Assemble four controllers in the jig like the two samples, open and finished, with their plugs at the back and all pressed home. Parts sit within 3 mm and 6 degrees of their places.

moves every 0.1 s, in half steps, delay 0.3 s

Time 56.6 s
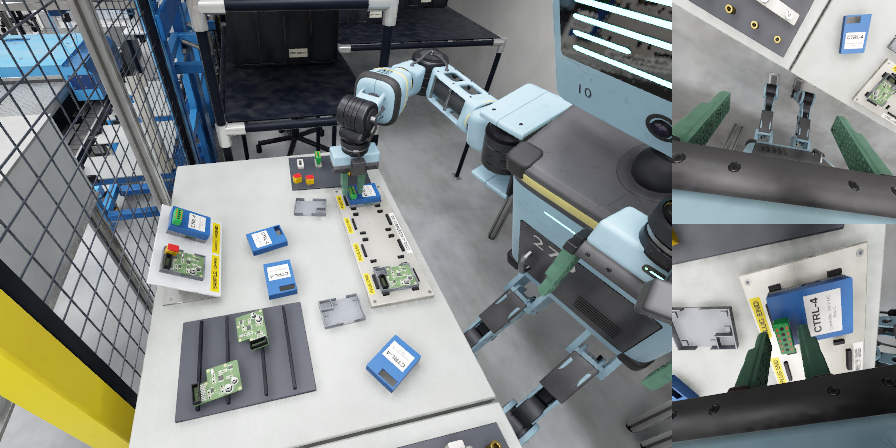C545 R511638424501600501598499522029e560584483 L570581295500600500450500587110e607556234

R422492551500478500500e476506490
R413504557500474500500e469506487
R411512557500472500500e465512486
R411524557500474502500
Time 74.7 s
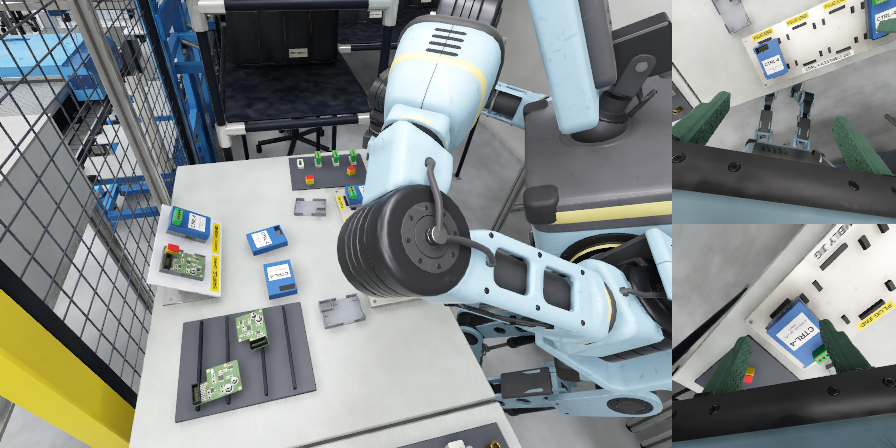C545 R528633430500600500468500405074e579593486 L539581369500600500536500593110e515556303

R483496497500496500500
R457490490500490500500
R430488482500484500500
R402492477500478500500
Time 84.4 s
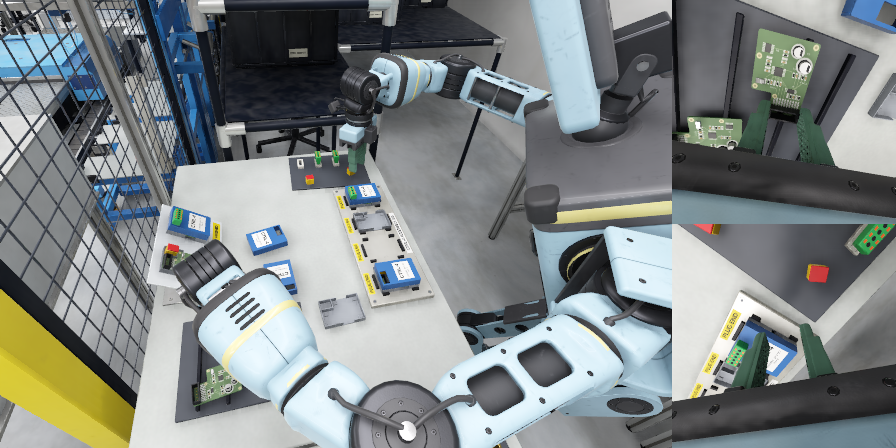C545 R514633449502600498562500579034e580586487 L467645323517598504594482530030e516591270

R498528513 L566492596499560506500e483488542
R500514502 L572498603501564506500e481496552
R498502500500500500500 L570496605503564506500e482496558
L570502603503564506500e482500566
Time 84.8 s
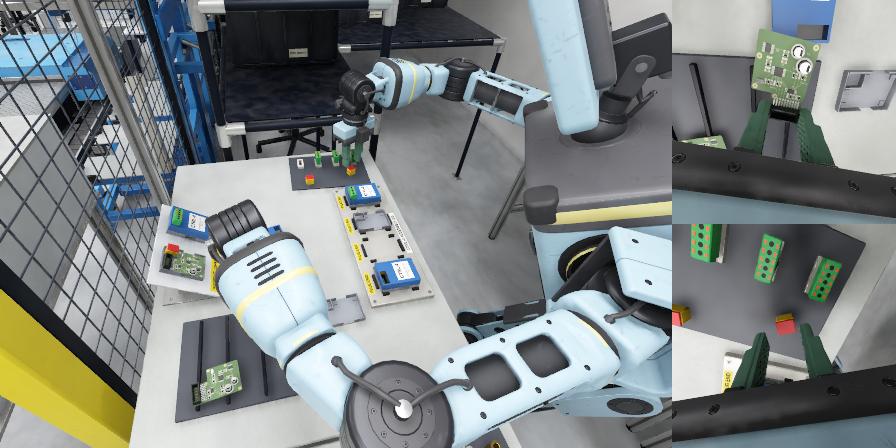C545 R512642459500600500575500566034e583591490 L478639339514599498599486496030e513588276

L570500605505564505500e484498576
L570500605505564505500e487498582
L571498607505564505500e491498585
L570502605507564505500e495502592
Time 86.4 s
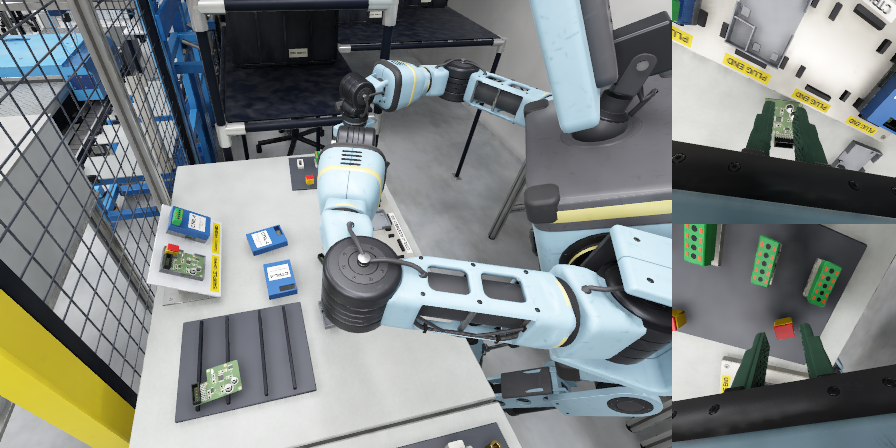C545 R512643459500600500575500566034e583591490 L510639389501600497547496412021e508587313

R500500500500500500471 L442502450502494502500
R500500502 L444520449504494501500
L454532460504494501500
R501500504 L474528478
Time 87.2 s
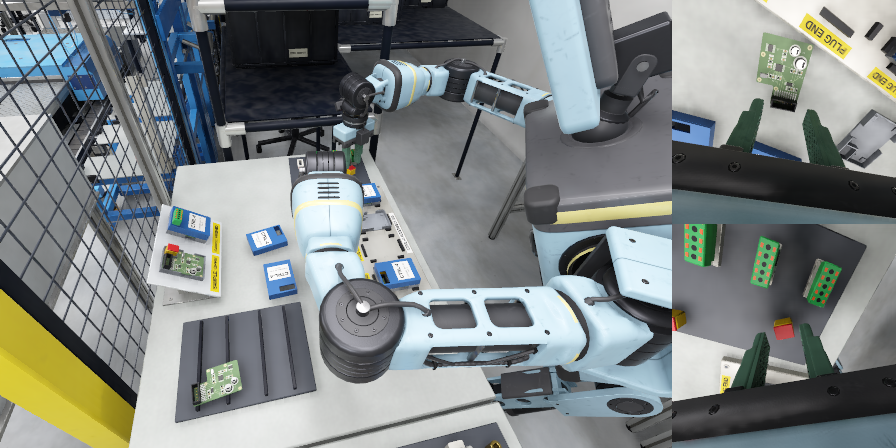C545 R512643460500600500575500566034e583591490 L495644376500600500552500415044e508591300

L500510498
L500520498
L500526498
L500524498e500504498
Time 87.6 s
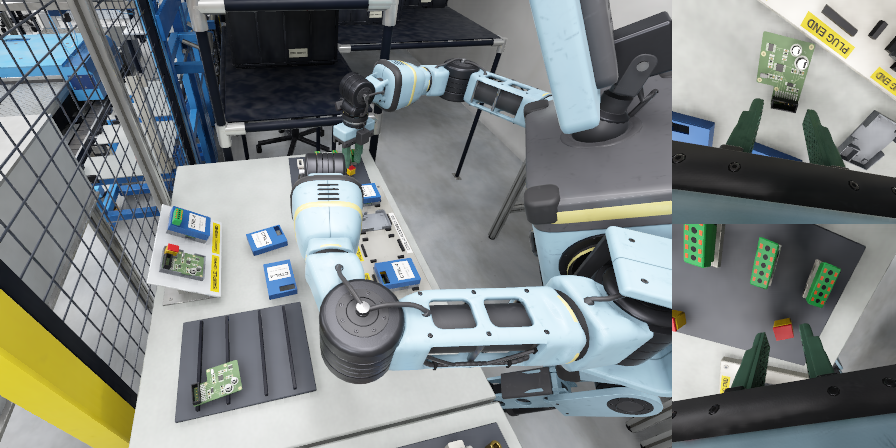C545 R512643460500600500575500566034e583591490 L495645376500600500552500415044e508592300

L500518498
L500510500
L500506500
hold
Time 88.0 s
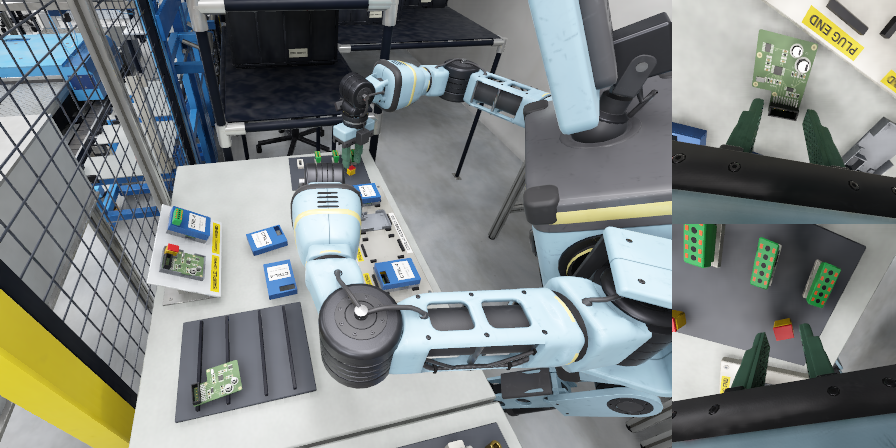C545 R512643460500600500575500566034e583591490 L495650375500600500552500415044e508593299

hold
L500500500500500500477
hold
hold
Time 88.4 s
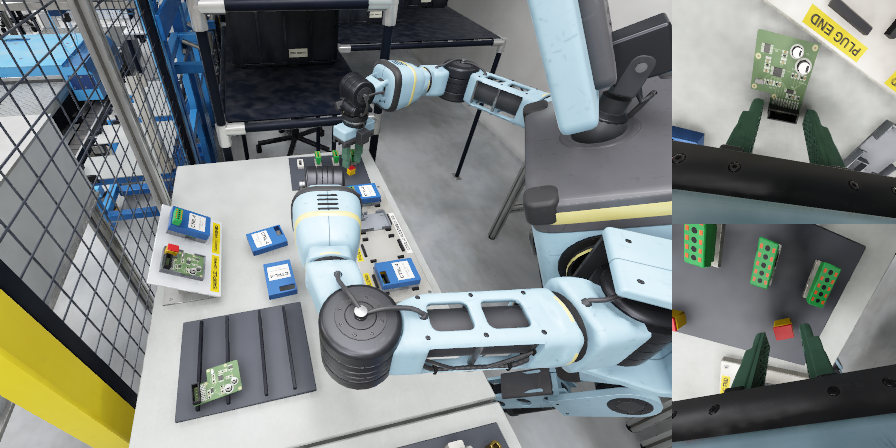C545 R512643460500600500575500566034e583591490 L495651375500600500552500415044e508594299

hold
L500498500
L500486500
L500470500
L500454500
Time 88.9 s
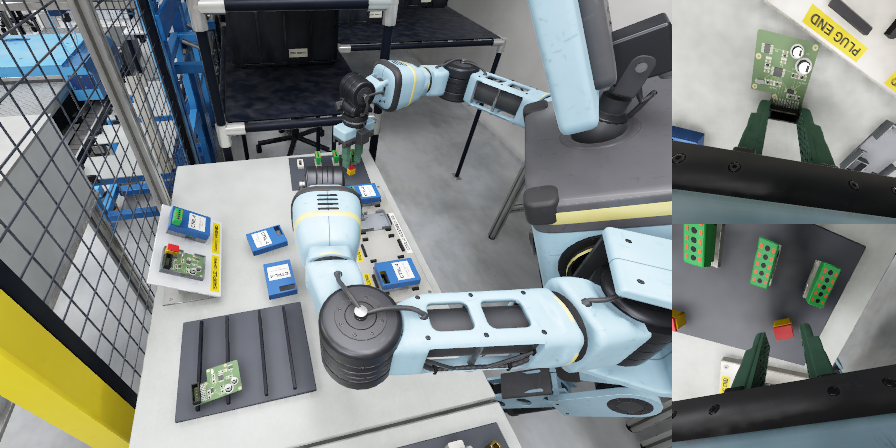C545 R512643460500600500575500566034e583591490 L495651375500600500552500415030e508594299

L503444504
L510458512498504500500
L523482526498510500500
L539498546500516500500
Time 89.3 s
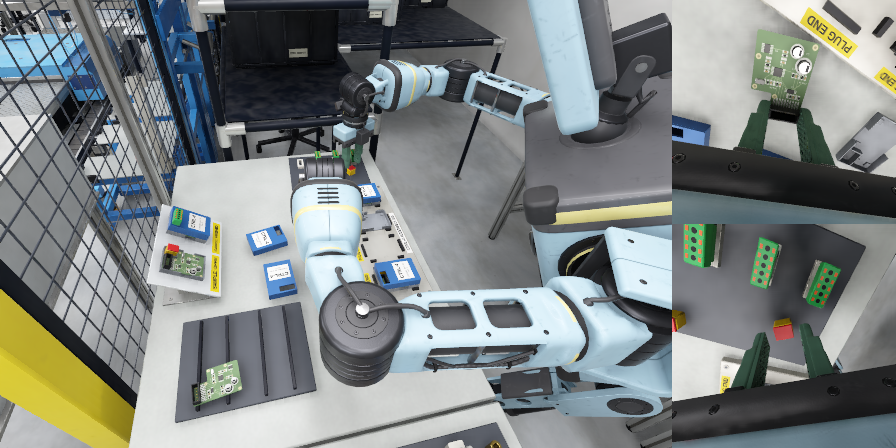C545 R512643460500600500575500566034e583591490 L495644375500600500552500415030e508590299

L554500563500522500500e500494557
L564502574500526500500e503492571
L567500575500526500500
L559502566500524500500
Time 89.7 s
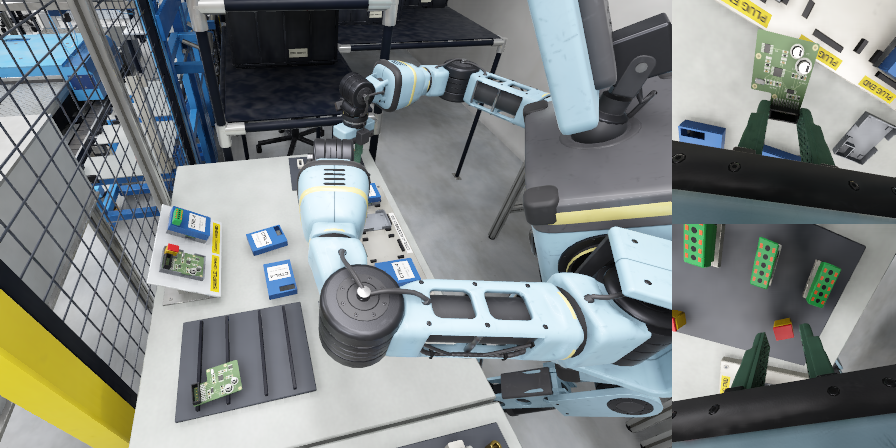C545 R512643460500600500575500566034e583591490 L501640383500600499544500410030e507588308

L548504552502518500500
L530510533502512500500
L515516516
L505514505500502500500
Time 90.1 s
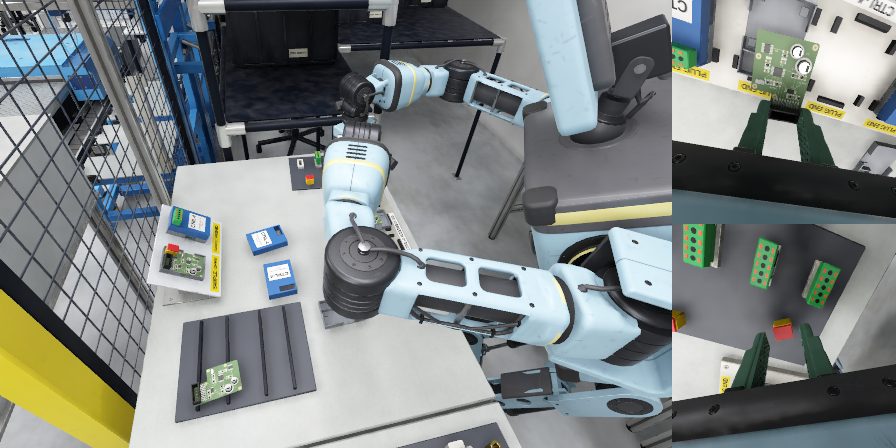C545 R512643460500600500575500566034e583591490 L514640398499600499527499404030e509588323

L502510502
L500504500
hold
hold
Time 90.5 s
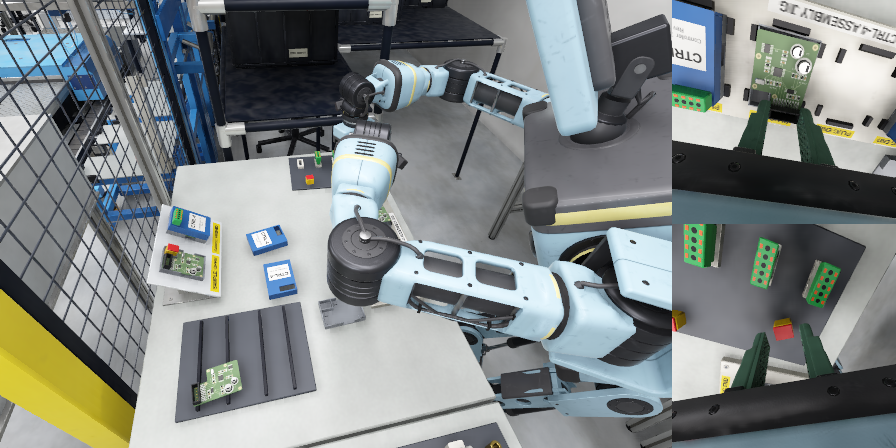C545 R512643460500600500575500566034e583591490 L517643401499600500523500403030e509590325

L500504500500500502500
L500508500501502504500
L500512500
L500512500
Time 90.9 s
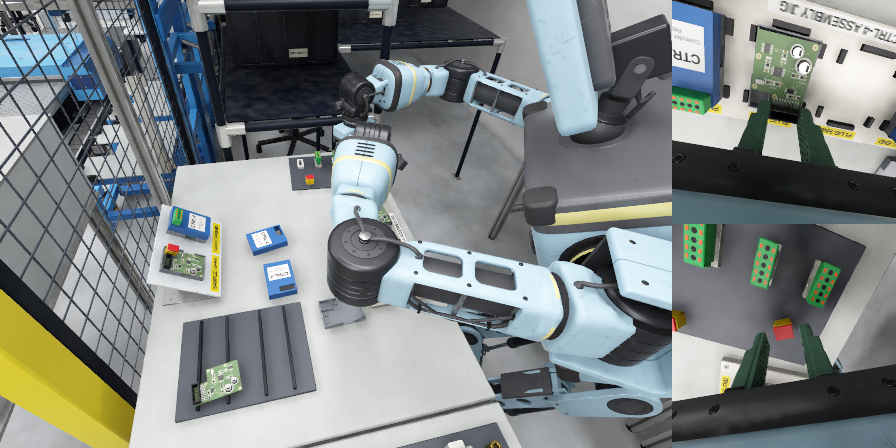C545 R512643460500600500575500566034e583591490 L517643401499600500523500403030e509590325

L500510500
L500508500
L500506500
L500506500
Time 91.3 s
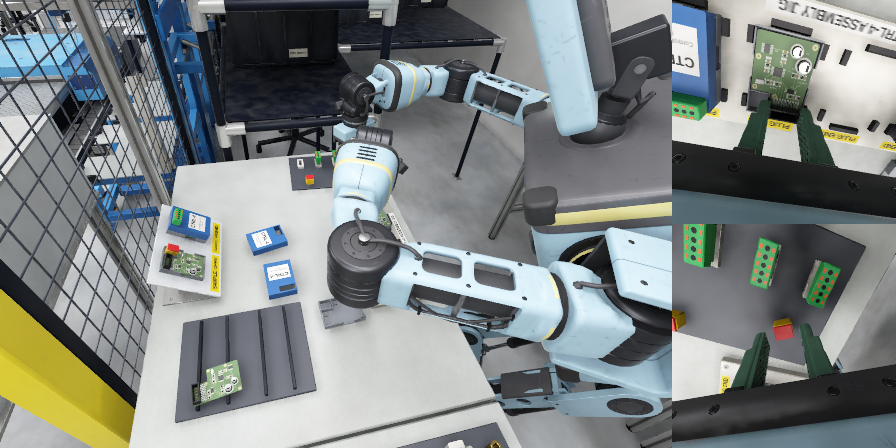C545 R512643460500600500575500566034e583591490 L517646402498600500522500402030e509591325

hold
hold
L500500500500500500500
hold
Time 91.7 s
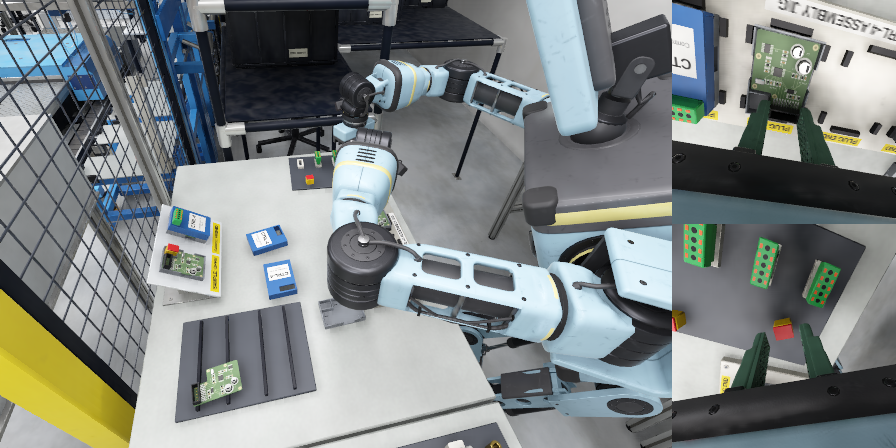C545 R512643460500600500575500566034e583591490 L517646402498600500522500402030e509592325

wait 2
R502508498 L500500500500500500514
R502516498 L500500500500500500513
R502520498
R500520500
R500516500 L498494500
R500510500502500500477 L494486499498498502500
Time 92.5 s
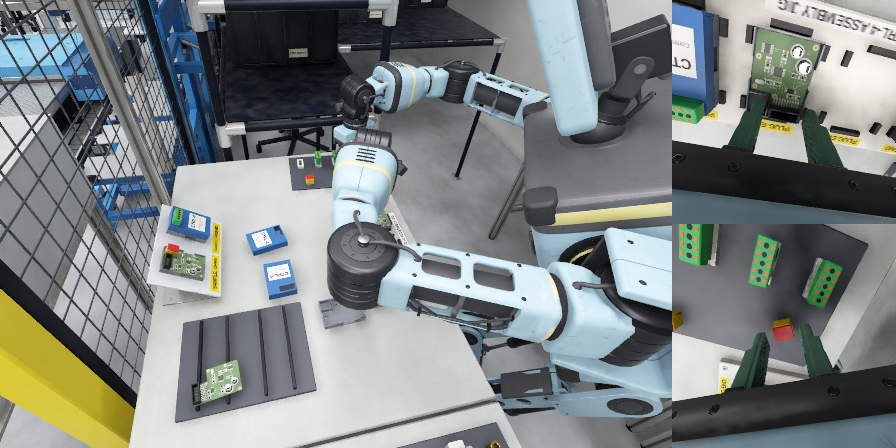C545 R513645459500600500575500566034e583593490 L517646402498600500522500402043e509592325

R500504500 L477478494498496502500
R500502500 L455476490500494500530
L426484485502492498500
L405494479500490498500
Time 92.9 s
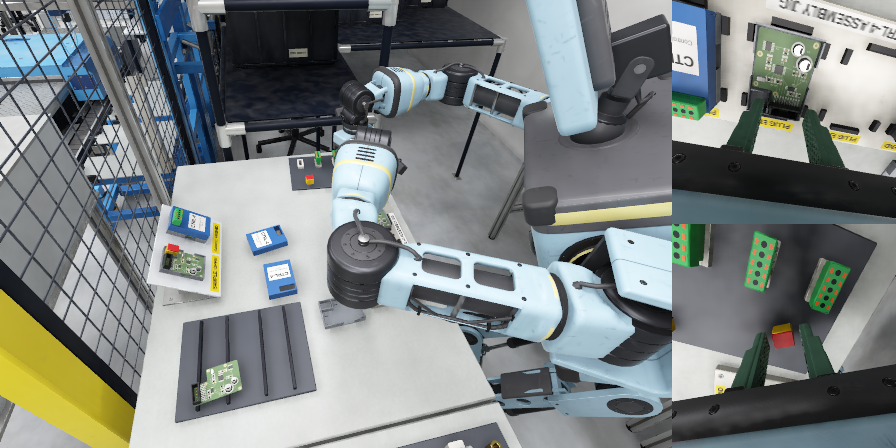C545 R513648459500600501575499566023e583594490 L516644401497600499523500403043e509590325

L396500478500488500500
R500498500 L396502478500488500500e499496492
R500490498 L396504478500488500500e500496500
R499474496500502500500 L396504478500486500500e502498510
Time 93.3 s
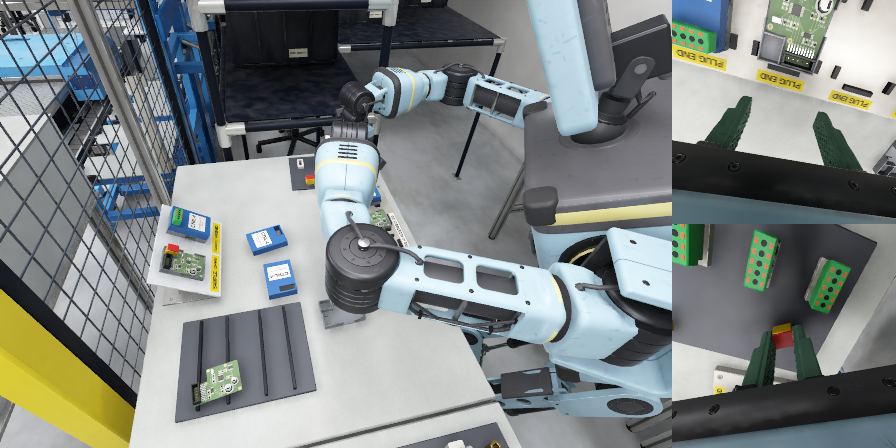C545 R513648459500600501575499566020e583594490 L499641397498600499529500404073e508590321

R500444480500506500500 L398508478500488500500
R502422457500512500500 L403510479502488500500
R505428430500520500500 L419512482502490500500
R507450407500526500500 L441510489500494502500
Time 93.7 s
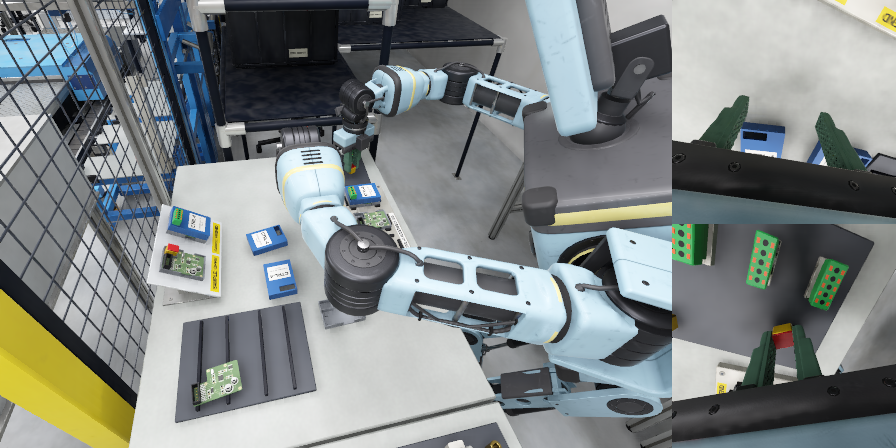C545 R513644459500600501576499565020e583591489 L477642392500600499539499408073e509590323

R507476395500528498500 L469508496
R504494391498530500500 L490504500500498502500
R504502391498530500500e457492453
R507502395500530500500
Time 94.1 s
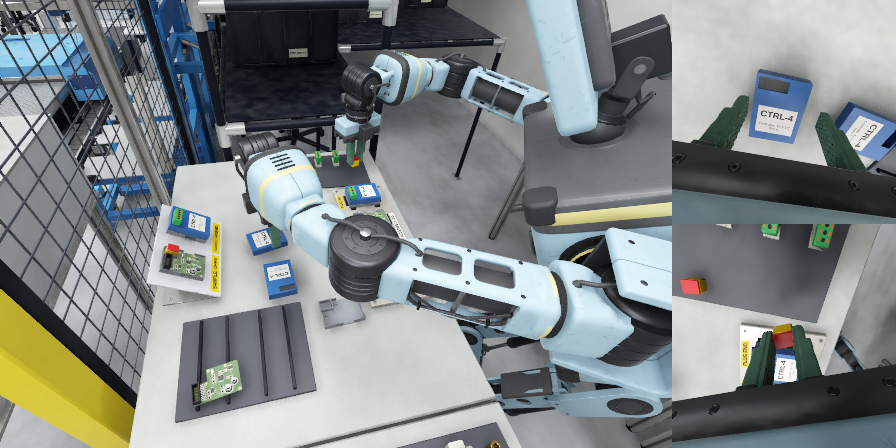C545 R514630442500600501585500552020e576586483 L461644388500600500544500410073e510591329

R507504403500526500500
R506516420500522500500 L500502500
R503536449500516500500
R501554473498508500500
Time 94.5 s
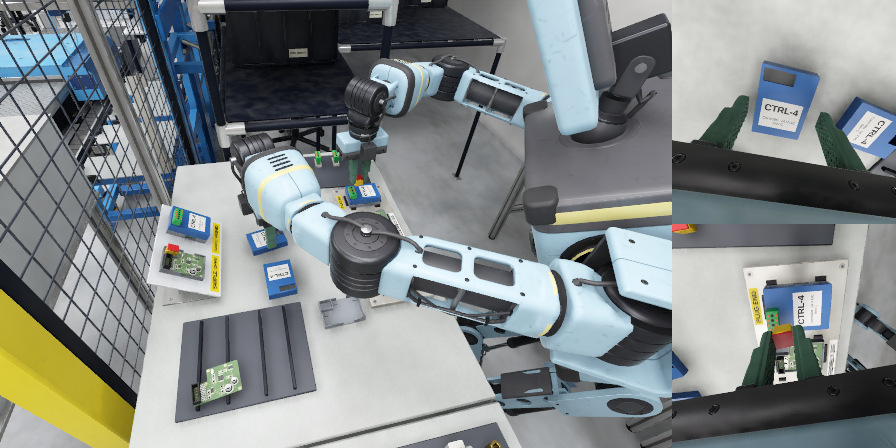C545 R516630419500600501595500532020e567585473 L461645388500600500545500411073e510591329

R500548490
R500532498
R500514500
hold
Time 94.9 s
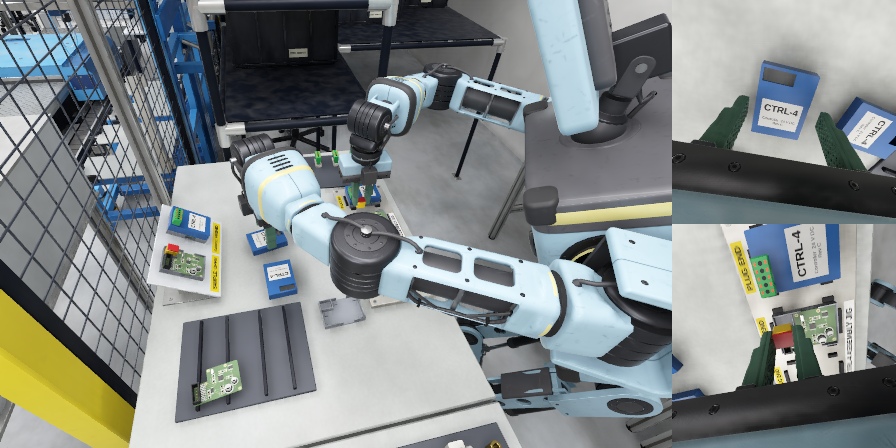C545 R516639409500600500597499523020e565589469 L461645388500600500545500411073e510591329

R500500500
hold
hold
R500502500
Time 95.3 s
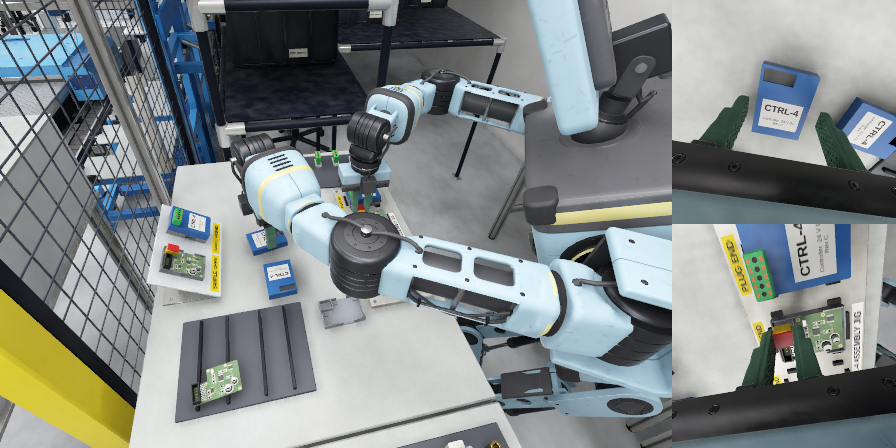C545 R516642409500600500597500523020e565590469 L461645388500600500545500411073e510591329

R500506502502502500500
R500508502
R500510500
R500512500
R502512500
R502510500
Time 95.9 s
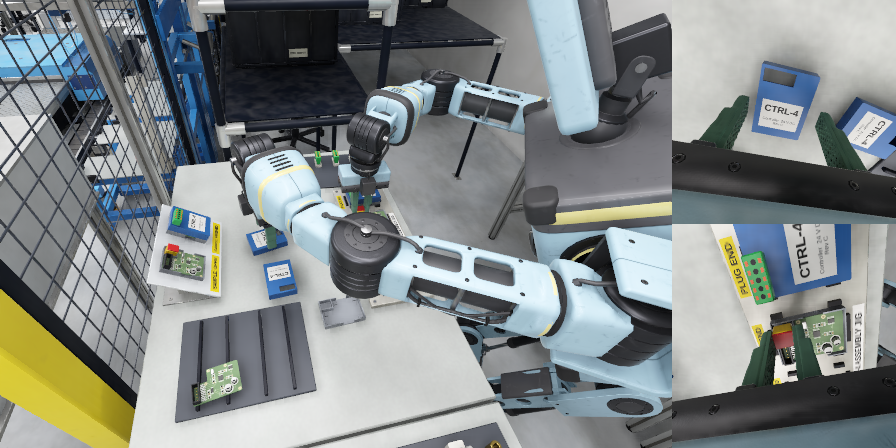C545 R516643409500600501598499522020e565591469 L461645388500600500545500411073e510591329

R500508500
R500506500
hold
hold
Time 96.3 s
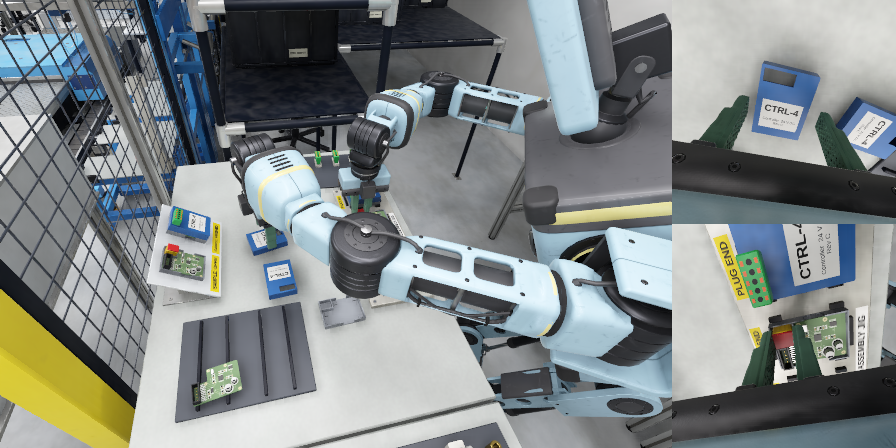C545 R517646409500600501598500522020e565592469 L461645388500600500545500411073e510591329

R500500500
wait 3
R500500500500500500514 L500510502
R500500500500500500513 L498520502
L498526500
R500498500 L498526500
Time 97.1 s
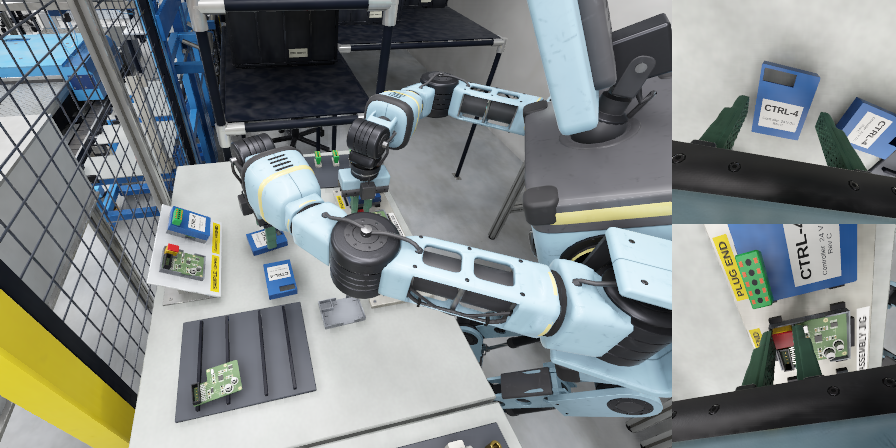C545 R517646409500600501598500522030e565592469 L461646388500600500545500411073e510591329

R500488500 L500520500
R500474502 L500512500500500500476
R499450508 L500506500
R495434519
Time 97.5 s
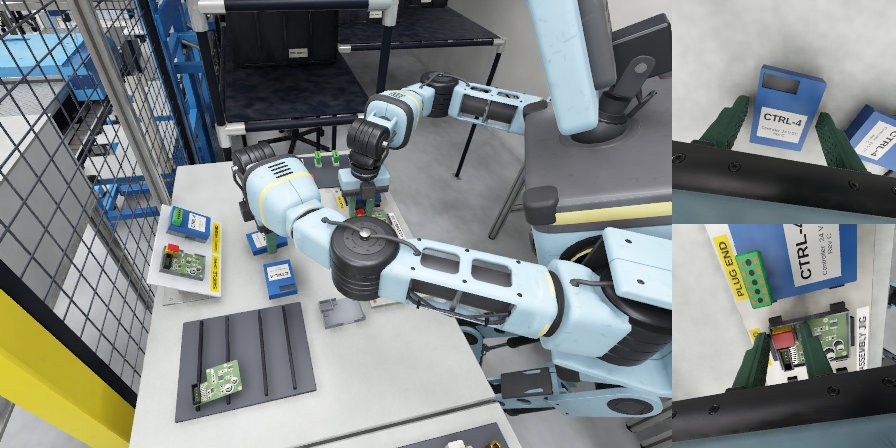C545 R517645409500600501598499522033e565592469 L461651389500600500545500411073e511594330

R487450549
R480476577500502500496
R477492596
R474498604 L500498500
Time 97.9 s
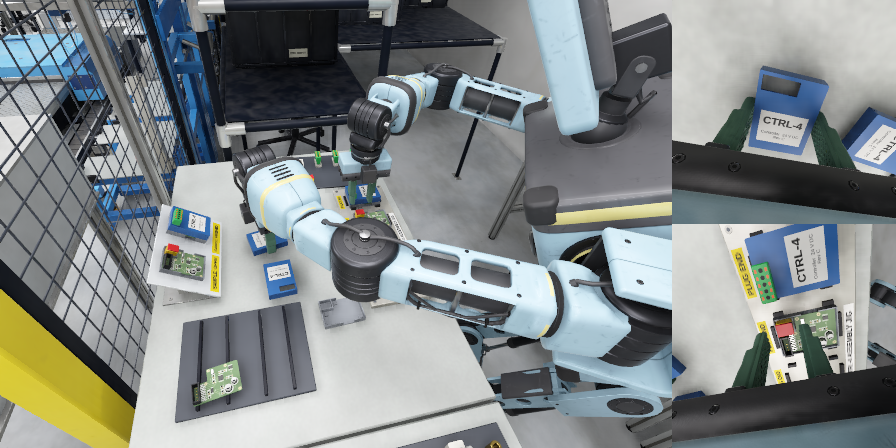C545 R515634414500600501598500522033e566586471 L461651389500600500545500411059e511594330

R475502606500502500500 L500488500
R477508606 L504472501500494500500
R477512606500502500500 L519448505500474500500
R479516606500502500500 L536432508500454500500
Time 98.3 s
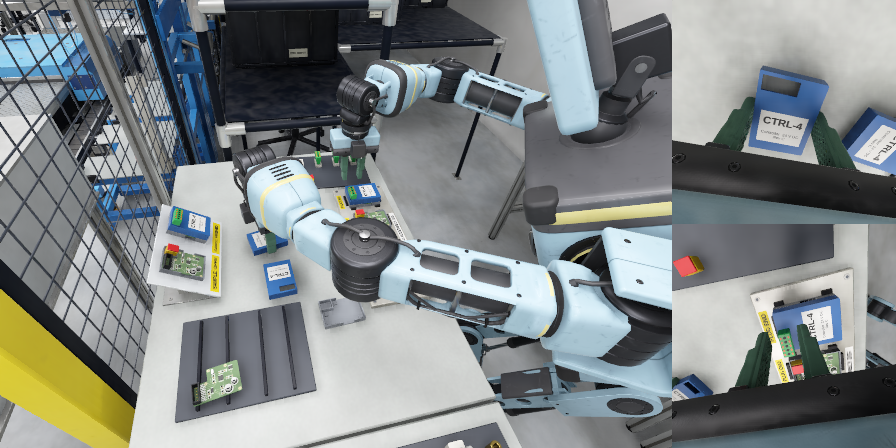C545 R510633436500600501598500520029e573587479 L461651389500600500545500411059e510594330

R479518597500502500500 L551446513500436498500e494470481
R480518589 L560470515500422498500
R482516577 L564488517500416498500
R485512562502502502500 L564494515500414500500
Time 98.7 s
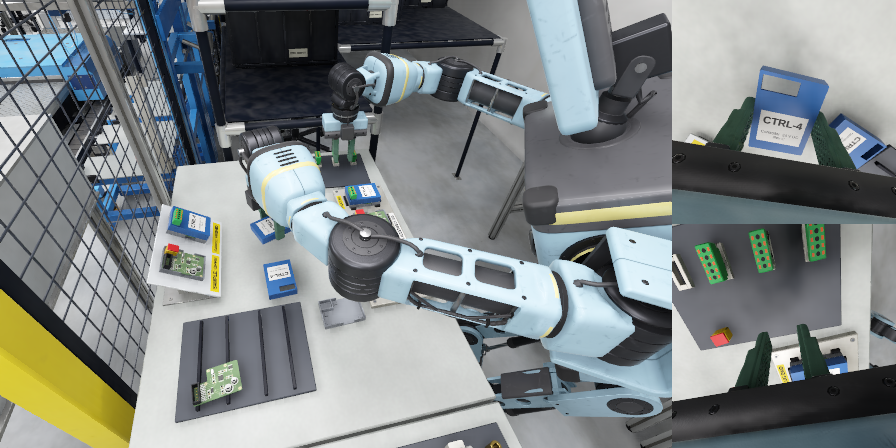C545 R504636458501600500598499519029e577588484 L468639391499600500570500429059e509588326

R490510543 L566500514500412500500
R494506521 L566500516500412498500e499498496
R497504507500500500500 L566502518500412498500e500498502
L566500518500412500500e501500504
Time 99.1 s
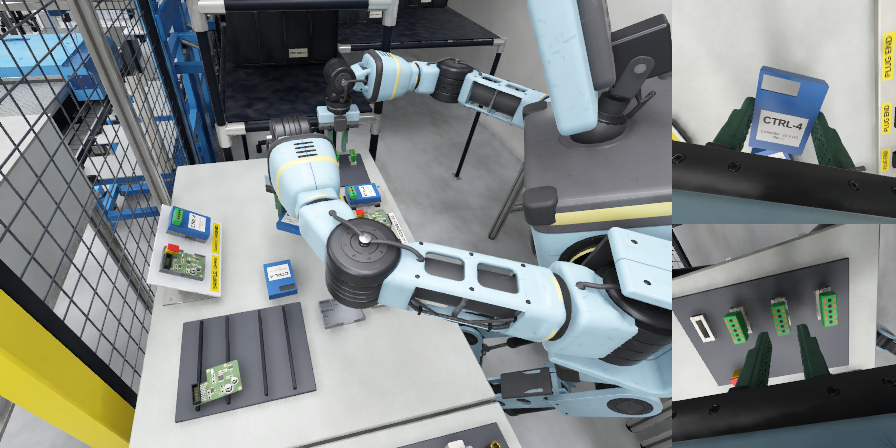C545 R501639472500600500598500518029e577589484 L482637394499600500599501485059e509589322

L566502516500412500500e501502504
L566500516502410500500e501500506
L568500518502408498500e502500512
L570500518500408498500e503500518
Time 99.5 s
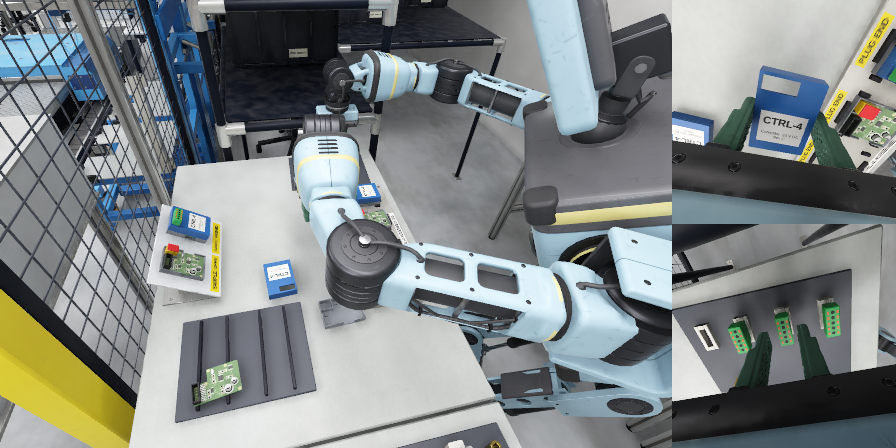C545 R501639473500600500598500518029e577590484 L496637398499600499587501549059e509588323

L570502518500408500500e504500522
L568500518500410500500e506500519
L568502518500410500500e506500523
Re502494500 L560508515500422500500e506504521
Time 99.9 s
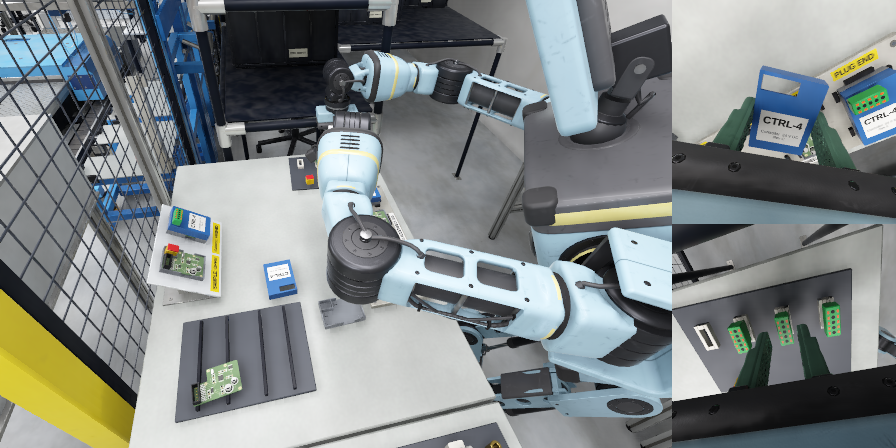C545 R501639473500600500598500518029e577590484 L511638403500600500536501593059e509588326

L540516509500448500500e505510513
L519516505502472500500e501508504
L506516501
L500508502500498498500
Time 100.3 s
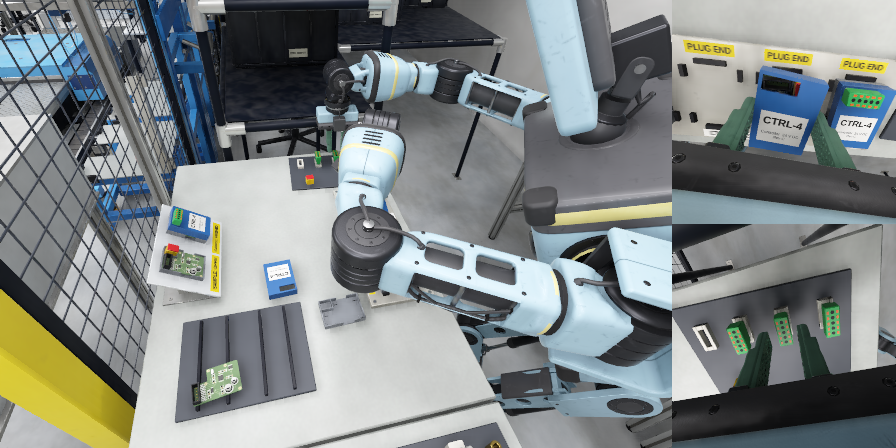C545 R500639473500600500598500518029e577589484 L523639406499600500482500598059e511589330

hold
hold
hold
L500506500500498502500
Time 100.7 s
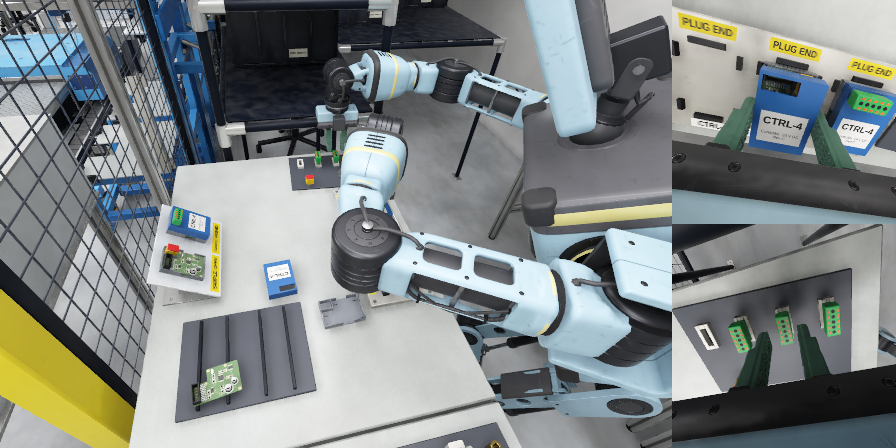C545 R501639473500600500598500518029e577589484 L524641406500600500478500597059e511590331

L502510500498498502500
L502510498
L502508498
L502510498
L502512500
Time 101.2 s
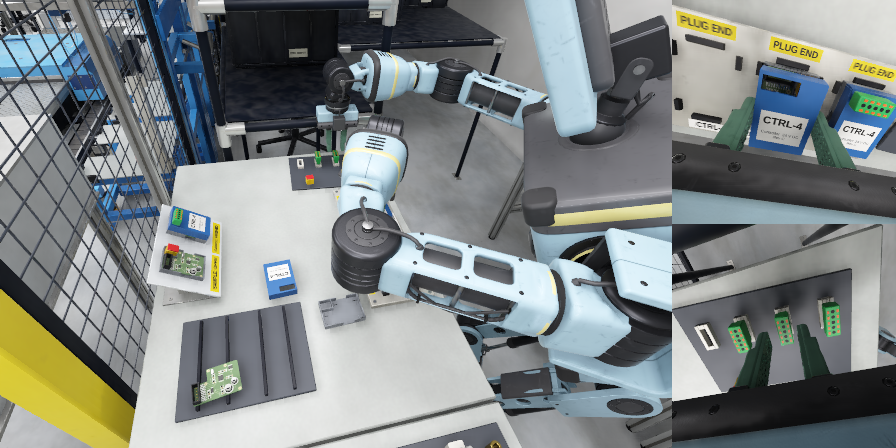C545 R501639473500600500598500518029e577589484 L524643406499600499477501597059e511591331

L500512500
L498512500
L498514500
L500516500
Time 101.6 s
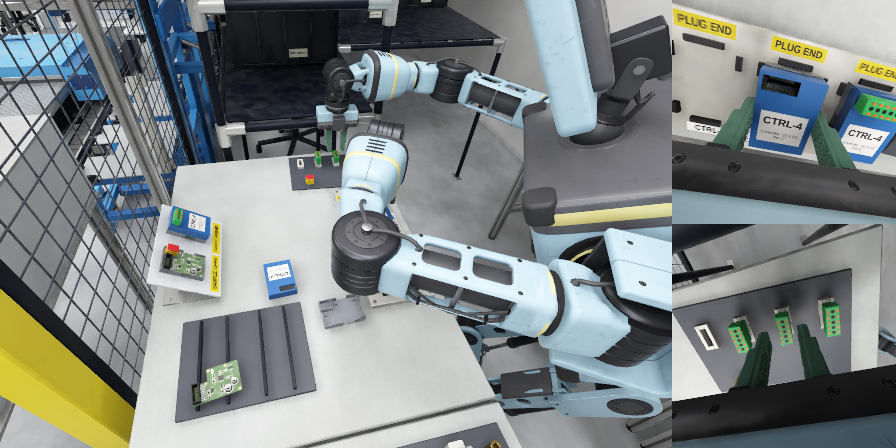C545 R501639473500600500598500518029e577589484 L525645406500600499477501597059e511592331

L500516500500500502500
hold
hold
hold
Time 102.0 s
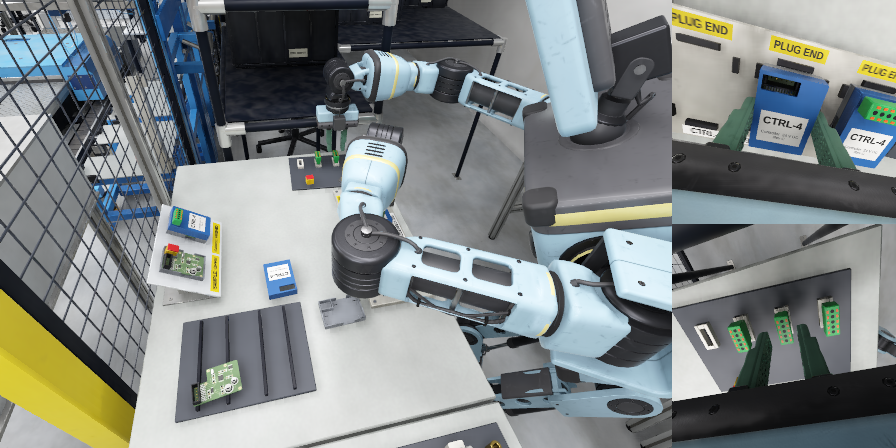C545 R501639473500600500598500518029e577589484 L525646406500600500477500597059e511593330

R500508502500502500500 L500508500
R501518504 L500502500498500502514
R500524502
R500522500 L500502500
R500516500
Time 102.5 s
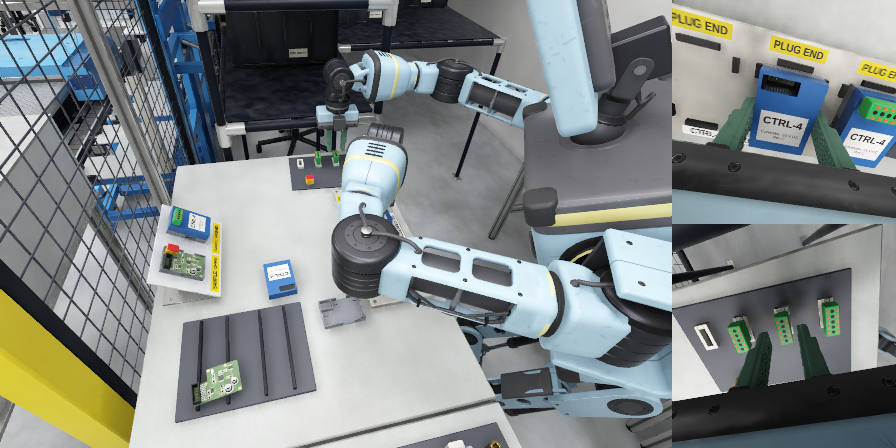C545 R501640473500600500598500517029e577590484 L525646406500600500477500597059e511593331

R500512500498500500479 L500496498
L500486500
L500472498
L496460491
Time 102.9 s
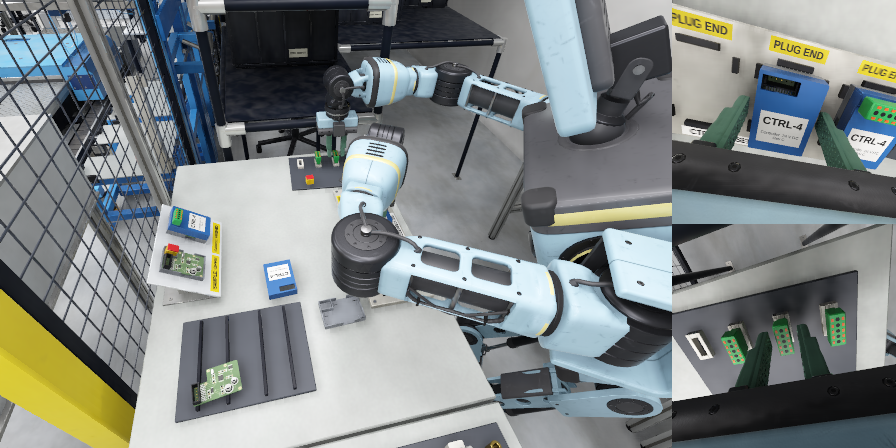C545 R501645473500600500598500517029e577592484 L525646406499600499477501597073e511593331

L491458475
L480474447500498498500e488482445
R500498498 L469490422
R500488498 L463498407
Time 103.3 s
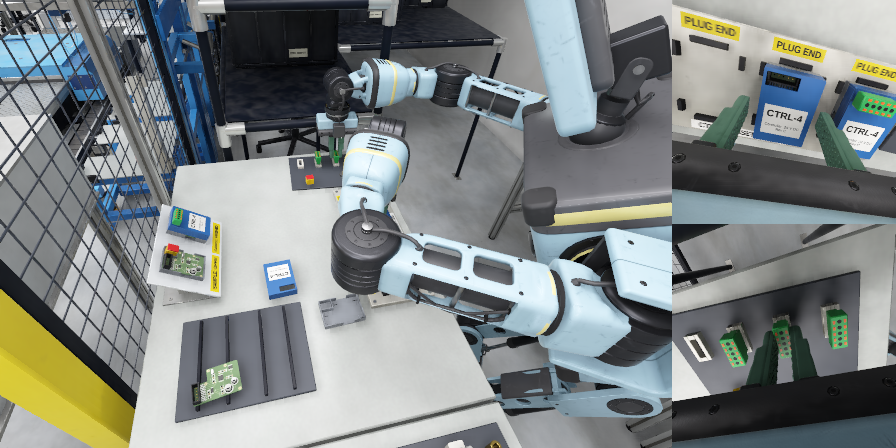C545 R501645473500600500599500517014e577592484 L524640405498600499477500597073e510589328

R502478498 L463502399500498500500
R501442492 L463498399
R504418477 L465500399500498498500
R511426447 L463500397500498498500e511498394
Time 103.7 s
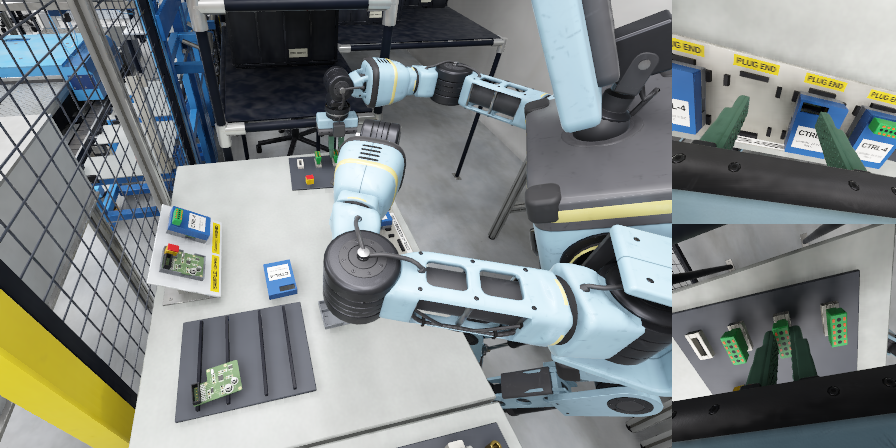C545 R501643473500600500598500517014e577590484 L518637387499600499476500597073e507589308

R518450419 L463502397e519494393
R521476403502498498500 L463504399500498500500
R522490396500496500500 L462510403
R523502394 L468532416498498498500
